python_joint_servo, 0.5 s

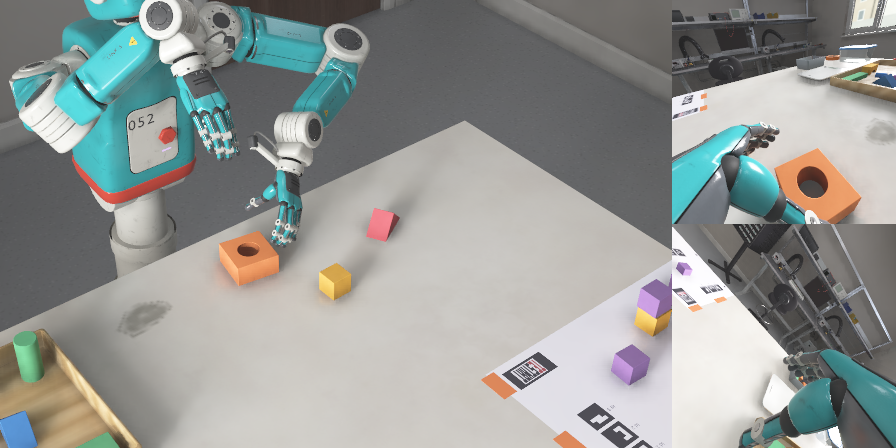R joints 115 21 -60 76 60 -106 52, 417 -81 349, 14 2 -99, 98 -14 13, 63, tips 10 -8 81, 14 69 82, 3 70 83, -8 70 80, -19 69 68. L joints 58 66 -76 131 49 -32 81, 303 52 77, -12 -70 -71, -99 16 0, 63, tips 10 16 77, 14 -78 77, 3 -78 78, -9 -78 76, -19 -76 62. Torso joints 403. Camera 1430 -701 1143, -61 49 -62, 62 79 1
right.servo_j([2.003, 0.371, -1.049, 1.326, 1.048, -1.850, 0.903])
right.gripper.move(0.063)
right.move_thumb(0.010, -0.008, 0.081)
right.move_index(0.014, 0.069, 0.082)
right.move_middle(0.003, 0.070, 0.083)
right.move_ring(-0.008, 0.070, 0.080)
right.move_little(-0.019, 0.069, 0.068)
left.servo_j([1.017, 1.148, -1.323, 2.282, 0.851, -0.551, 1.422])
left.gripper.move(0.063)
left.move_thumb(0.010, 0.016, 0.077)
left.move_index(0.014, -0.078, 0.077)
left.move_middle(0.003, -0.078, 0.078)
left.move_ring(-0.009, -0.078, 0.076)
left.move_little(-0.019, -0.076, 0.062)
torso.move(0.403)

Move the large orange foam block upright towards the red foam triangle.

left.servo_j([0.860, 1.111, -1.333, 2.181, 0.685, -0.446, 1.443])
left.move_thumb(0.010, 0.015, 0.077)
left.move_index(0.014, -0.077, 0.077)
left.move_little(-0.018, -0.077, 0.062)
